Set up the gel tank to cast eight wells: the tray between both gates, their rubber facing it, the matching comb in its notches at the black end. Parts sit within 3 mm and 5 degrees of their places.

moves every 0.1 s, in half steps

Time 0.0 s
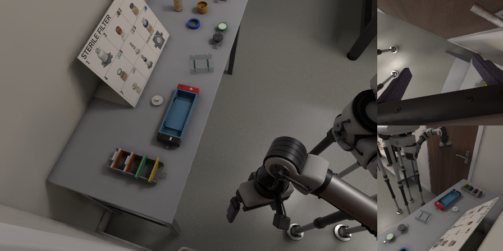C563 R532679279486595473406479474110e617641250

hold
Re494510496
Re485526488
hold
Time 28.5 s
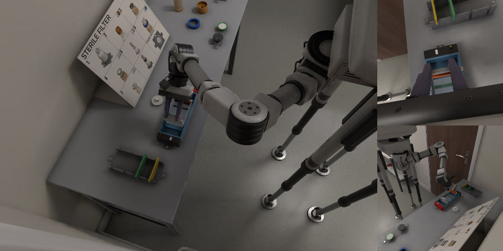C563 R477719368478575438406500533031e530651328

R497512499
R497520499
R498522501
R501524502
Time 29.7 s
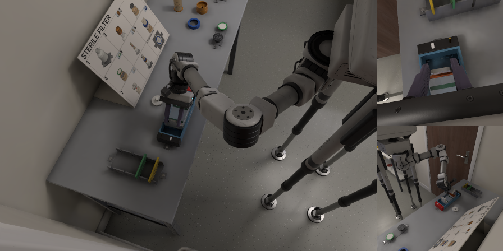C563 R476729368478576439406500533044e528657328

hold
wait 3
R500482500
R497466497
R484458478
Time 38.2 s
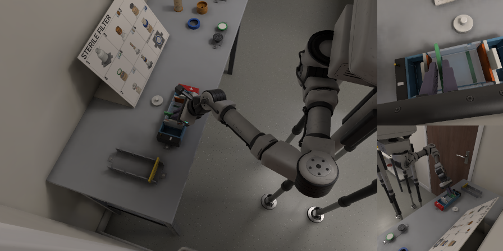C563 R478730377440577521532500595015e570666298

hold
R500500500
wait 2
R500482500
R500464500
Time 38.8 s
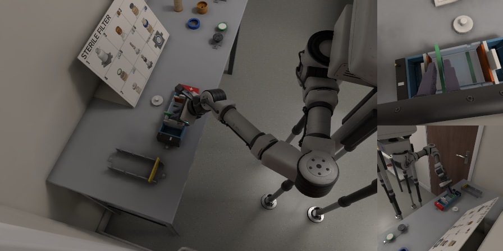C563 R478728377440577521532500595015e570666298

R506444498e516454503
R515436499500500500540e523448505
R528424501500500500540e536442504
R537420502500500500540e546446503
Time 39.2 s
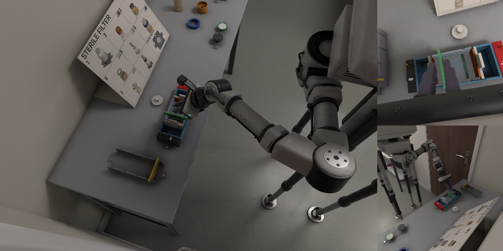C563 R482715378440577521532500595015e575656299

R535428502500502500540e544454503
R529440503500500500540
R516458503500500500535
R509472501
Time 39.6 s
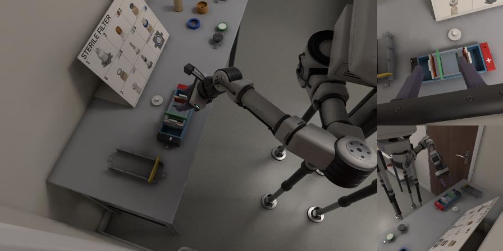C563 R487704378440577520533500595070e582649299

R502486499
hold
hold
hold
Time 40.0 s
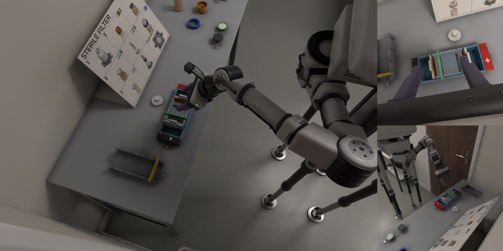C563 R487703378440577521533500595070e583648300

hold
hold
hold
hold
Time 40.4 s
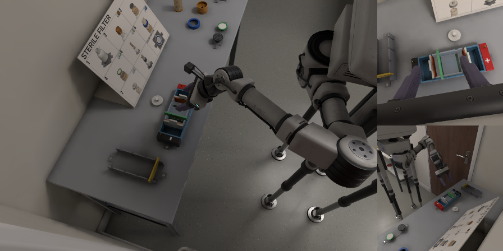C563 R487703378440577521533500595070e583648300

hold
hold
hold
hold
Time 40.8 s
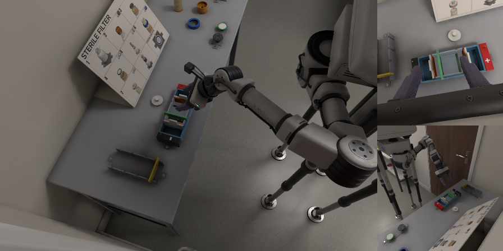C563 R487703378440577521533500595070e583648300

done
